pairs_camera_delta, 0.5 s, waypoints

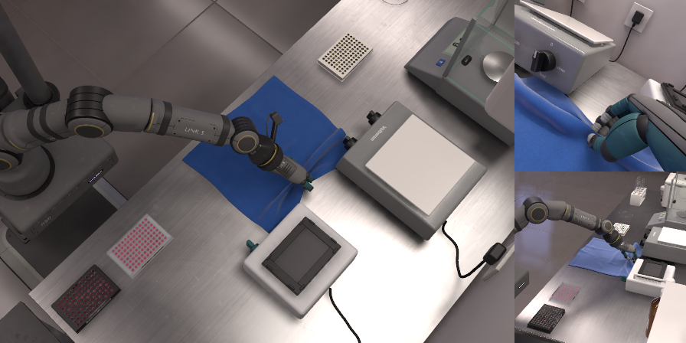R 104 12 1498, 26 17 95, 73 61 -31, 5, tips 15 34 101, 18 50 104, 4 54 104. Camera 2295, 1 -39 -92

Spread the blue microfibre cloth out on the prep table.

position x=+0 y=+1 z=+3 rotation rx=+0.1 ry=-0.1 rz=+0.1 grip=+3 thumb thumb_x=-1 thumb_y=-1 thumb_z=+1 index index_x=+0 index_y=-2 index_z=+0 middle middle_x=+0 middle_y=-2 middle_z=+0
